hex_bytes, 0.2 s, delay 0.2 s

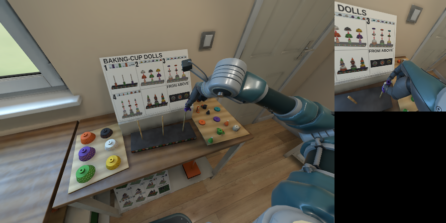R 94 302 378, -36 93 13, 33 0 95, 3, tips 15 33 124, 16 57 125, 7 45 64, -10 42 58, -22 41 52. Base. Head -14 43. Camera 1286, 0 68 73, 100 0 0

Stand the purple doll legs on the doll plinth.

8017F6802800800800FFF80E7F2809800800800800800800800800800800800800800800800800800
